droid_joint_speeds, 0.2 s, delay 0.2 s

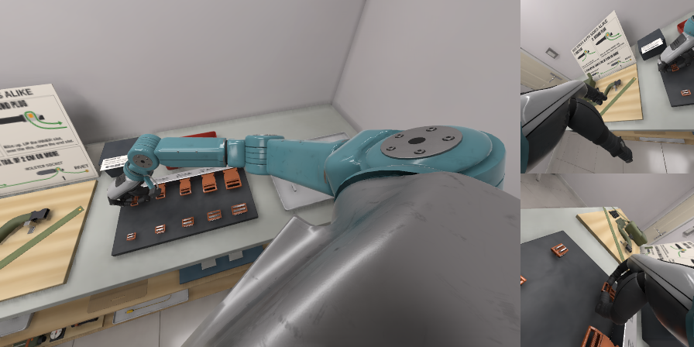R joints 60 15 -60 70 58 -53 -16, 584 -19 22, 9 2 -100, 54 84 6, 6, tips 18 32 106, 18 62 107, 7 45 63. L joints 52 36 -24 129 41 -115 44, 462 226 227, 0 0 -100, -100 0 0, 96, tips 15 12 123, 21 -106 124, 4 -106 125. Torso joints 329. Base. Head -49 52. Camera 110 -57 528, 41 -47 -78, -75 -66 0

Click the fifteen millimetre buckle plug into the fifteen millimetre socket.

[0.02, -0.04, 0.01, -0.12, 0.05, 0.03, -0.10, 1.00, 0.000, 0.000, 0.000, 0.000, 0.000, 0.000, 0.000, 0.000, 0.000, 0.00, 0.00, 0.00, 0.00, 0.00, 0.00, 0.00, 0.00, 0.000, 0.000, 0.000, 0.000, 0.000, 0.000, 0.000, 0.000, 0.000, 0.000, 0.000, 0.000, 0.00, 0.00, 0.00]
